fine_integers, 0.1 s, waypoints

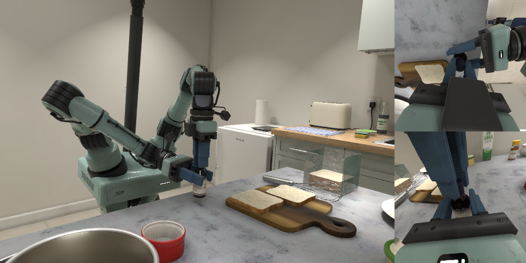R 444 -41 77, 94 30 -18, 30 -95 0, 41. L 431 -45 122, 0 0 -100, -97 23 0, 23. Camera 1055 -567 341, -77 62 -16, 63 78 3
44402,-4107,7671,-22433,-3454,-18791,4134,43095,-4460,12223,-19515,24601,-16,2256

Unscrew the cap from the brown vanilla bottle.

44482,-4109,7788,-22474,-3370,-18847,3175,43147,-4448,12050,-28773,12663,80,0
